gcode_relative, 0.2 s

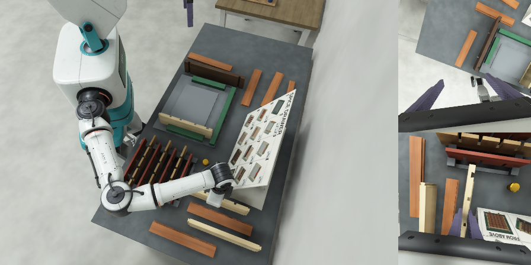R 435 -513 54, 0 0 -100, 50 86 0, 14. L 441 289 293, 0 0 -100, 0 -100 0, 128. Base. Camera 326 -767 1021, 8 50 -86, 99 -15 0

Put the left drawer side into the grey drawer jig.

T1 G91 G1 X0.6 Y-0.5 Z26.0 A0.0 B0.0 C0.0 S0.3
